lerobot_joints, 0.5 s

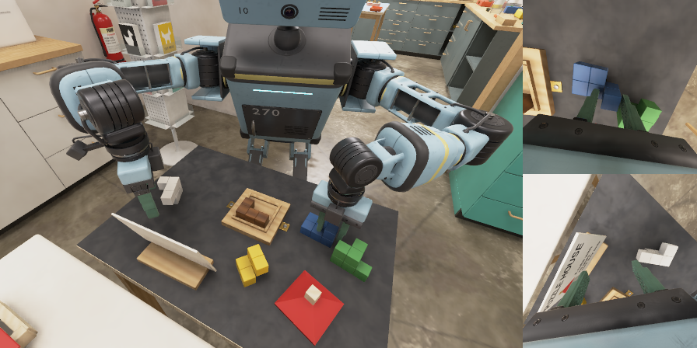R joints 130 46 -84 97 96 -100 112, 542 -255 140, 0 0 -100, -87 -49 0, 77. L joints 121 36 -87 105 -92 92 -137, 507 147 47, 0 0 -100, 44 90 0, 39. Torso joints 304. Base. Camera 864 13 523, -75 -7 -66, -12 99 2
{"right_j1.pos": 130.3, "right_j2.pos": 46.2, "right_j3.pos": -83.9, "right_j4.pos": 96.8, "right_j5.pos": 96.0, "right_j6.pos": -100.3, "right_j7.pos": 111.9, "right_grip.pos": 70, "left_j1.pos": 121.3, "left_j2.pos": 35.8, "left_j3.pos": -87.5, "left_j4.pos": 104.7, "left_j5.pos": -91.5, "left_j6.pos": 91.6, "left_j7.pos": -137.1, "left_grip.pos": 35, "t1.pos": 304.2, "forward.pos": 0.0, "left.pos": 0.0, "turn_left.pos": 0.0}

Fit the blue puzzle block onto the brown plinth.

{"right_j1.pos": 130.3, "right_j2.pos": 46.3, "right_j3.pos": -83.9, "right_j4.pos": 96.8, "right_j5.pos": 96.0, "right_j6.pos": -100.3, "right_j7.pos": 111.9, "right_grip.pos": 70, "left_j1.pos": 121.8, "left_j2.pos": 35.5, "left_j3.pos": -87.0, "left_j4.pos": 104.7, "left_j5.pos": -90.9, "left_j6.pos": 92.3, "left_j7.pos": -135.8, "left_grip.pos": 14, "t1.pos": 304.2, "forward.pos": 0.0, "left.pos": 0.0, "turn_left.pos": 0.0}
